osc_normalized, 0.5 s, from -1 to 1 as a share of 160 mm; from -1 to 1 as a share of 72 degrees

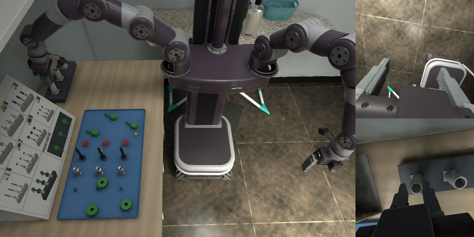R 116 -744 904, 1 -17 -99, -99 -10 1, 30. L 450 371 777, 0 0 -100, 0 -100 0, 94. Base. Camera 839 -182 1633, -59 0 -81, -1 100 1

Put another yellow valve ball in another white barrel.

[0.501, 0.528, 0.028, 0.000, -0.003, 0.374, 0.31, 0.001, 0.002, -0.002, 0.000, 0.000, 0.000, -1.00, 0.000, 0.000, 0.000]
